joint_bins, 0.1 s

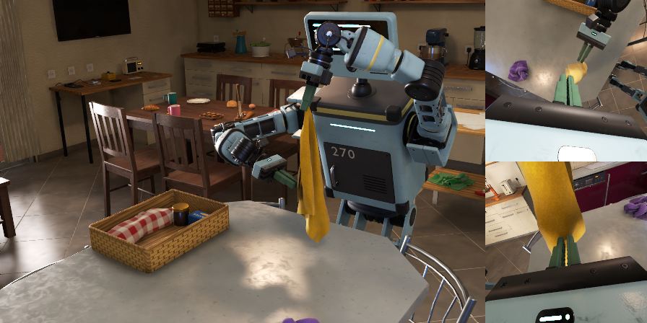R joints 97 41 -75 100 126 -37 -48, 519 -10 1107, 9 94 -31, 100 -9 0, 6. L joints 152 12 -92 65 116 -95 -27, 518 31 1352, 29 -17 -94, -95 -14 -27, 2. Torso joints 457. Base. Camera 1781 793 1685, -74 -59 -32, -61 79 -3

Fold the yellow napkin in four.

128 128 128 128 128 128 128 18 128 128 128 128 128 128 128 0 128 128 128 128
